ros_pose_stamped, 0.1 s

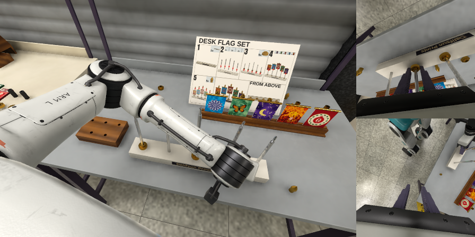R 300 -361 338, 0 1 -100, 87 50 0, 38. L 460 3 61, 57 0 -82, 1 100 1, 31. Base. Head 25 48. Camera 141 34 561, 61 28 -74, 42 -91 0
right_pose: {position: {x: 0.3001, y: -0.3610, z: 0.3384}, orientation: {x: -0.502, y: -0.865, z: -0.002, w: 0.001}}
right_gripper: {position: 0.0384}
left_pose: {position: {x: 0.4596, y: 0.0031, z: 0.0607}, orientation: {x: 0.009, y: 0.954, z: 0.003, w: 0.301}}
left_gripper: {position: 0.0310}
base: {forward: 0.0000, left: 0.0000, turn_left: 0.000}
head: {pan: 0.436, tilt: 0.836}

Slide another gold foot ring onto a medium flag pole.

right_pose: {position: {x: 0.3002, y: -0.3612, z: 0.3383}, orientation: {x: -0.502, y: -0.865, z: -0.002, w: 0.001}}
left_pose: {position: {x: 0.4596, y: 0.0032, z: 0.0573}, orientation: {x: 0.009, y: 0.953, z: 0.001, w: 0.302}}
left_gripper: {position: 0.0000}
head: {pan: 0.433, tilt: 0.835}
